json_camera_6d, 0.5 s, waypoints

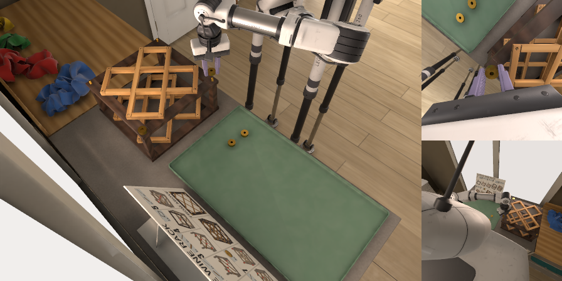R 2 -229 1001, 4 55 84, -98 20 -9, 27. Base. Camera 934, -4 -54 -84
{"arm": {"position": [0.002, -0.229, 1.001], "rotation": [0.214, 0.812, -0.542, -0.976, 0.200, -0.085], "gripper": 0.027}, "base": [0.000, 0.000, 0.000]}

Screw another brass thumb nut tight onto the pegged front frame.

{"arm": {"position": [0.002, -0.241, 1.035], "rotation": [0.404, 0.758, -0.512, -0.914, 0.359, -0.189], "gripper": 0.000}, "base": [0.000, 0.000, 0.000]}
